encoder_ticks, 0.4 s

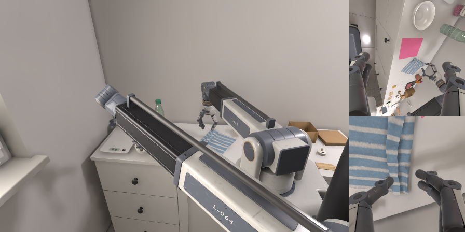R joints 68 90 140 0 -89 -46, 262 -691 863, 0 -1 -100, 93 -36 0, 41, tips 0 -33 146, 12 23 147, -12 28 147. L joints -35 102 232 33 -92 139, 521 -327 1039, -21 -52 -83, 23 -85 47, 126, tips 0 75 145, 12 -74 147, -12 -74 147. Torso joints 601. Camera 242 363 1478, 18 -87 -46, -98 -18 -5
2819,3069,140,2045,1032,1519,41,0,-33,146,12,23,147,-12,28,147,1646,3205,232,2421,999,3635,126,0,75,145,12,-74,147,-12,-74,147,601

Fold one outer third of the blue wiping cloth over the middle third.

2821,3063,138,2045,1036,1374,24,0,-23,146,12,16,147,-12,18,147,1646,3205,232,2421,999,3635,126,0,75,145,12,-74,147,-12,-74,147,601
